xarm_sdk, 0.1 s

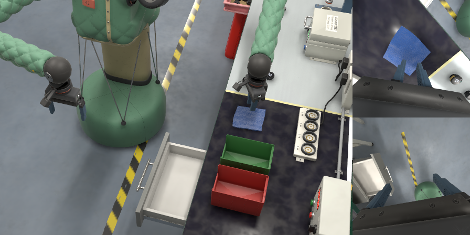R 810 156 929, 0 0 -100, 0 -100 0, 110. L 473 774 814, 0 0 -100, -89 -46 0, 28. Camera 1787 811 2172, -64 -17 -75, -27 96 1
right.set_servo_cartesian([810.0, 156.3, 928.9, 179.9, 0.1, 0.0])
right.set_gripper_position(850)
left.set_servo_cartesian([472.9, 773.6, 814.4, 179.8, -0.2, -62.7])
left.set_gripper_position(217)

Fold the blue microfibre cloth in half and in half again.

right.set_servo_cartesian([810.0, 156.1, 928.9, 179.9, 0.0, 0.0])
left.set_servo_cartesian([465.9, 774.1, 812.7, 179.8, -0.2, -72.3])
